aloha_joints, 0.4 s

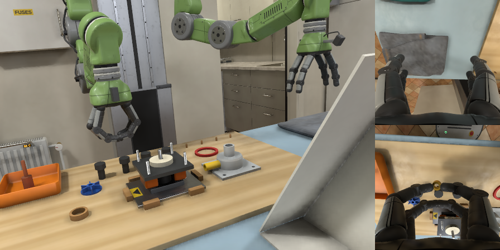R joints -1 -13 31 100 109 160 16, 416 -194 87, 1 0 -100, -7 100 0, 11, tips 18 -14 131, 18 13 131, -18 5 129, -18 -5 129. L joints 25 -8 70 50 122 145 -173, 477 386 154, 0 0 -100, 0 -100 0, 126, tips 18 74 147, 18 -74 147, -18 -74 147, -18 74 147. Torso joints 807. Base. Camera 1091 -290 280, -89 38 -25, 41 91 -9
[0.443, -0.141, 1.217, 0.866, 2.136, 2.527, -3.018, 1.00, 0.018, 0.074, 0.147, 0.018, -0.074, 0.147, -0.018, -0.074, 0.147, -0.018, 0.074, 0.147, -0.011, -0.234, 0.538, 1.744, 1.909, 2.791, 0.280, 0.09, 0.018, -0.014, 0.131, 0.018, 0.013, 0.131, -0.018, 0.005, 0.129, -0.018, -0.005, 0.129, 0.807, 0.000, 0.000, 0.000]

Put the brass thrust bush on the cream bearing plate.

[0.443, -0.145, 1.220, 0.868, 2.136, 2.528, -3.020, 1.00, 0.018, 0.074, 0.147, 0.018, -0.074, 0.147, -0.018, -0.074, 0.147, -0.018, 0.074, 0.147, -0.092, 0.094, 0.578, 1.372, 1.894, 2.813, 0.114, 0.00, 0.018, 0.000, 0.122, 0.018, -0.007, 0.118, -0.018, -0.012, 0.117, -0.018, 0.012, 0.117, 0.807, 0.000, 0.000, 0.000]
